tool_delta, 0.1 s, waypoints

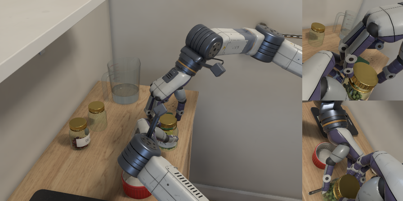R 39 507 725, 0 100 0, -93 0 -38, 42, tips 18 16 124, 23 73 125, 5 73 125, -10 43 56, -22 42 51. L 37 550 721, 65 51 56, 65 1 -76, 51, tips 14 -14 124, 21 -80 125, 4 -80 125, -13 -75 122, -28 -75 109. Camera 656, 0 53 85, 100 0 0

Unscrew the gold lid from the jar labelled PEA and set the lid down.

R500500497500501492484t501547482i498478494m500479492r500500500l501499501 L501501501492500505485t502456485i499526494m501516497r501506499l500500500
